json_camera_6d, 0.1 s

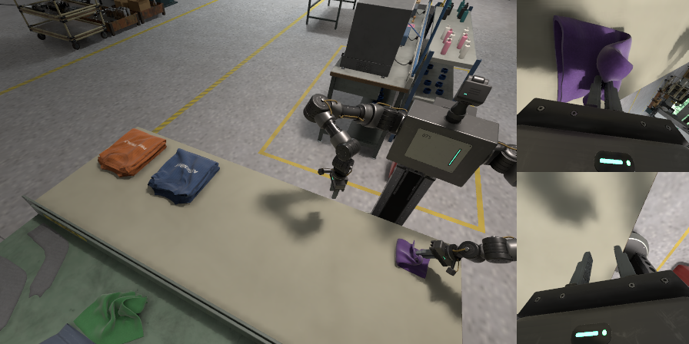R 375 104 1361, -1 70 72, -1 -72 70, 40. L 740 377 1243, -53 29 80, -64 -76 -15, 8. Base. Camera 2016, 2 -70 -72
{"right": {"position": [0.375, 0.104, 1.361], "rotation": [-1.000, -0.001, -0.020, -0.013, -0.716, 0.698], "gripper": 0.040}, "left": {"position": [0.740, 0.377, 1.243], "rotation": [-0.564, 0.587, -0.582, -0.638, -0.756, -0.145], "gripper": 0.008}, "base": [0.000, 0.000, 0.000]}

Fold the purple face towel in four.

{"right": {"position": [0.375, 0.104, 1.361], "rotation": [-1.000, -0.004, -0.020, -0.012, -0.717, 0.697], "gripper": 0.040}, "left": {"position": [0.747, 0.386, 1.245], "rotation": [-0.563, 0.586, -0.582, -0.578, -0.783, -0.230], "gripper": 0.008}, "base": [0.000, 0.000, 0.000]}
